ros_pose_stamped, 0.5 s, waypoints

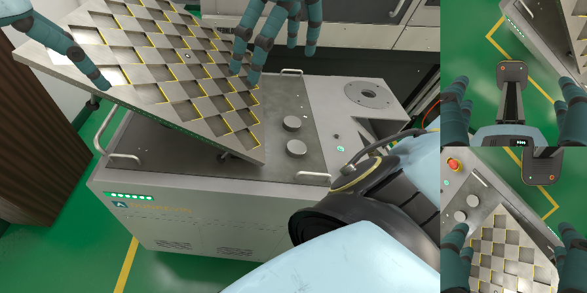R 307 -318 1280, 0 0 -100, 0 100 0, 112, tips 19 -66 131, 19 66 131, -19 66 131, -19 -66 131. L 412 -19 1289, 0 0 -100, 0 -100 0, 112, tips 19 66 131, 19 -66 131, -19 -66 131, -19 66 131. Camera 113 -51 1444, 50 -41 -76, -63 -77 0
right_pose: {position: {x: 0.3067, y: -0.3181, z: 1.2805}, orientation: {x: 0.000, y: -1.000, z: 0.000, w: 0.000}}
right_gripper: {position: 0.1117}
right_thumb: {thumb_x: 0.0186, thumb_y: -0.0658, thumb_z: 0.1312}
right_index: {index_x: 0.0186, index_y: 0.0657, index_z: 0.1312}
right_middle: {middle_x: -0.0186, middle_y: 0.0657, middle_z: 0.1312}
right_ring: {ring_x: -0.0186, ring_y: -0.0657, ring_z: 0.1312}
left_pose: {position: {x: 0.4116, y: -0.0195, z: 1.2888}, orientation: {x: -1.000, y: -0.001, z: 0.000, w: 0.000}}
left_gripper: {position: 0.1117}
left_thumb: {thumb_x: 0.0186, thumb_y: 0.0661, thumb_z: 0.1310}
left_index: {index_x: 0.0186, index_y: -0.0661, index_z: 0.1310}
left_middle: {middle_x: -0.0186, middle_y: -0.0661, middle_z: 0.1311}
left_ring: {ring_x: -0.0186, ring_y: 0.0661, ring_z: 0.1310}

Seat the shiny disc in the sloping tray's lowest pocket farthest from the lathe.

right_pose: {position: {x: 0.3064, y: -0.3376, z: 1.2531}, orientation: {x: -0.025, y: -1.000, z: -0.002, w: 0.001}}
right_gripper: {position: 0.0849}
right_thumb: {thumb_x: 0.0186, thumb_y: -0.0483, thumb_z: 0.1306}
right_index: {index_x: 0.0186, index_y: 0.0495, index_z: 0.1307}
right_middle: {middle_x: -0.0186, middle_y: 0.0495, middle_z: 0.1307}
right_ring: {ring_x: -0.0186, ring_y: -0.0495, ring_z: 0.1307}
left_pose: {position: {x: 0.4113, y: -0.0197, z: 1.2884}, orientation: {x: -1.000, y: -0.001, z: 0.000, w: 0.000}}
